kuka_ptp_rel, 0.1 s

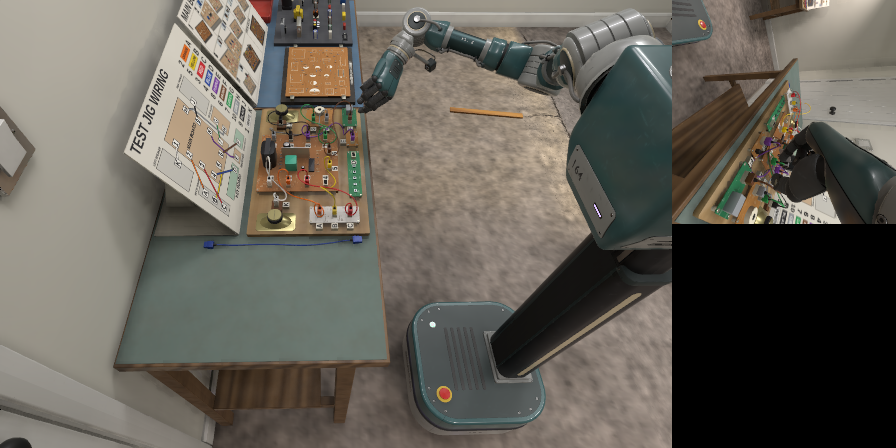R joints -27 47 40 92 -74 78 47, 386 -470 874, 71 0 -70, 1 100 1, 10, tips 15 29 124, 15 64 125, 6 44 75, -10 41 66, -21 40 59. Torso joints 706. Base. Camera 485 376 1550, -3 -57 -82, -100 2 1

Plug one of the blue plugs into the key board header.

PTP_REL {A1 -0.45, A2 -0.19, A3 0.44, A4 0.75, A5 -0.03, A6 -0.01, A7 0.41}
